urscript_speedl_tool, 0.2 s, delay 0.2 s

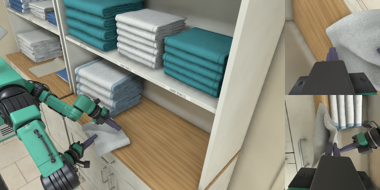R -235 779 804, 46 13 88, 27 -96 0, 5. L -120 754 848, 66 75 10, -74 67 -10, 0. Camera 810, 0 55 84, 100 0 0

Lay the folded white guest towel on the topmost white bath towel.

speedl(in_tool([0.000, 0.001, -0.002, -0.01, 0.00, 0.01]), a=5) # right
rq_move(191) # right
speedl(in_tool([-0.001, 0.028, 0.027, 0.00, 0.00, 0.00]), a=5) # left
rq_move(255) # left
